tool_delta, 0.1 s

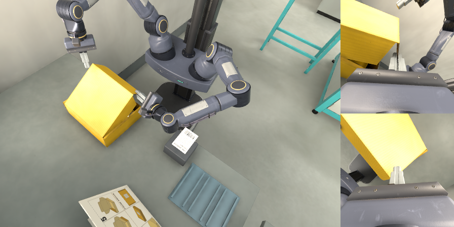R -294 675 649, 9 97 -22, -94 0 -35, 0. L -68 746 564, -65 16 75, 44 -72 54, 2. Base. Camera 927, 9 84 53, 99 -11 0

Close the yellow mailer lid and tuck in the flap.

R514486509500500500500 L493491501504500520498 B500500500
